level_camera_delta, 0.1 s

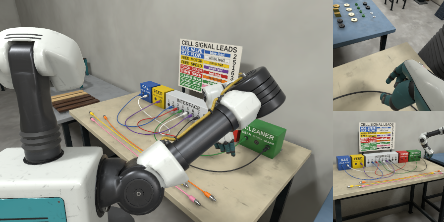R 256 475 689, 40 90 17, -12 23 -96, 13, tips 15 27 124, 15 67 125, 6 43 73, -10 40 66, -21 39 60. Base. Camera 587, 0 42 91, 100 -1 0

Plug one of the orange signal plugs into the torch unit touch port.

R451507471492534504501t500500499i500500500m500501501r500500500l499500500 B500500500
